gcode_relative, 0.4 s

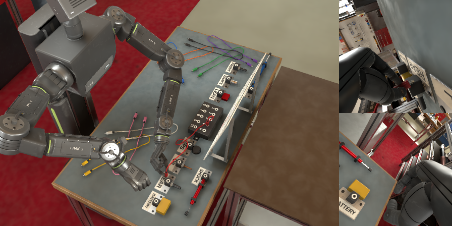R 491 -315 197, 0 0 -100, 100 0 0, 5, tips 15 26 91, 15 52 92, 5 37 62, -8 34 56, -18 32 50. L 502 -156 43, 79 -43 -43, 47 88 -1, 1, tips 13 -30 104, 13 -50 106, 5 -37 57, -9 -35 50, -18 -34 46. Base. Camera 908 -805 1381, -31 54 -78, 88 46 -3

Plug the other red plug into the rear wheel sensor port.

T1 G91 G1 X0.0 Y0.0 Z0.0 A0.0 B0.0 C0.0 S5.0
T2 G91 G1 X0.6 Y-2.1 Z-7.9 A-0.1 B-0.4 C-0.1 S0.2
